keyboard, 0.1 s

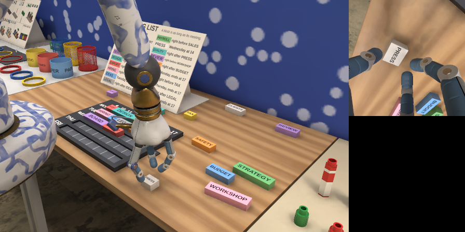R -42 465 666, 8 99 9, 67 -12 73, 33, tips 0 -47 147, 12 7 146, -12 7 147. Base. Camera 514, 0 44 90, 100 -1 0

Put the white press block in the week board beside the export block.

> f4
